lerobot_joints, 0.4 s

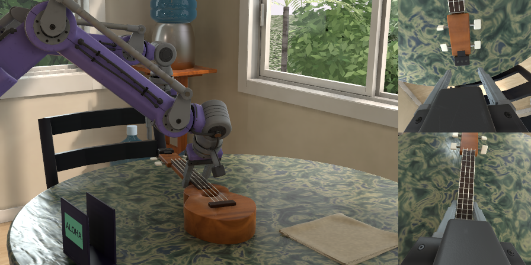R joints 18 43 121 39 85 -96, 570 -231 47, 17 57 -80, 96 -29 0, 36. L joints -11 53 90 -2 82 -95, 649 47 103, 0 0 -100, -96 28 0, 66. Torso joints 280. Camera -266 -1413 534, 57 79 -24, 81 -58 1
{"right_j1.pos": 18.2, "right_j2.pos": 43.0, "right_j3.pos": 120.9, "right_j4.pos": 39.2, "right_j5.pos": 84.5, "right_j6.pos": -95.6, "right_grip.pos": 45, "left_j1.pos": -10.9, "left_j2.pos": 53.3, "left_j3.pos": 89.6, "left_j4.pos": -1.8, "left_j5.pos": 81.8, "left_j6.pos": -95.2, "left_grip.pos": 82, "t1.pos": 280.0}

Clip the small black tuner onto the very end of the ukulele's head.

{"right_j1.pos": 17.7, "right_j2.pos": 43.0, "right_j3.pos": 120.6, "right_j4.pos": 38.7, "right_j5.pos": 77.4, "right_j6.pos": -86.2, "right_grip.pos": 0, "left_j1.pos": -11.1, "left_j2.pos": 52.3, "left_j3.pos": 79.4, "left_j4.pos": -1.8, "left_j5.pos": 81.8, "left_j6.pos": -95.0, "left_grip.pos": 82, "t1.pos": 280.0}
